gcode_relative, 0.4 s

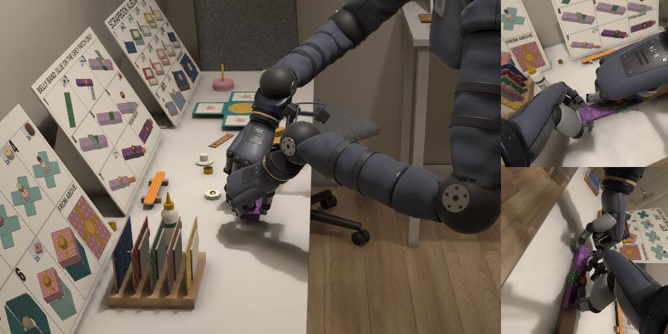R 471 12 25, 23 -6 -97, 25 97 0, 22, tips 17 21 107, 17 73 107, 6 43 74, -10 40 66, -21 39 59. L 461 85 28, -4 -43 -90, -100 0 4, 16, tips 14 -26 124, 15 -68 125, 6 -45 63, -10 -43 56, -22 -42 51. Camera 341 1471 740, 8 -91 -41, -100 -7 -3

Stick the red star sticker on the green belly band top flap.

T1 G91 G1 X0.1 Y0.0 Z1.8 A0.0 B0.0 C0.0 S22.1
T2 G91 G1 X0.0 Y0.0 Z0.0 A0.0 B0.0 C0.0 S1.0
